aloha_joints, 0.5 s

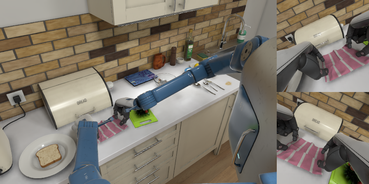R joints 14 58 -42 117 2 -72 102, 662 -412 937, 29 7 -95, 73 -66 18, 17, tips 21 39 177, 22 95 178, 9 62 106, -14 57 94, -31 56 84. L joints 67 4 -97 65 57 -25 38, 771 -286 937, -4 -30 -95, -73 66 -18, 18, tips 21 -39 177, 22 -95 178, 8 -61 105, -14 -57 94, -30 -56 84. Torso joints 568. Camera 370 439 1765, 16 -80 -58, -98 -19 -2
[1.173, 0.061, -1.695, 1.138, 0.998, -0.436, 0.664, 0.13, 0.021, -0.039, 0.177, 0.022, -0.095, 0.178, 0.008, -0.061, 0.105, -0.014, -0.057, 0.094, -0.030, -0.056, 0.084, 0.242, 1.021, -0.735, 2.036, 0.037, -1.256, 1.772, 0.13, 0.021, 0.039, 0.177, 0.022, 0.095, 0.178, 0.009, 0.062, 0.106, -0.014, 0.057, 0.094, -0.031, 0.056, 0.084, 0.568]

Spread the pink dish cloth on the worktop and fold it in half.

[1.213, -0.048, -1.694, 0.958, 1.334, -0.628, 0.405, 0.15, 0.021, -0.037, 0.177, 0.022, -0.095, 0.178, 0.007, -0.061, 0.105, -0.014, -0.057, 0.094, -0.030, -0.056, 0.084, 0.299, 1.039, -0.703, 1.970, 0.341, -1.216, 1.670, 0.15, 0.019, 0.037, 0.176, 0.021, 0.095, 0.178, 0.009, 0.062, 0.106, -0.014, 0.057, 0.094, -0.030, 0.056, 0.084, 0.567]
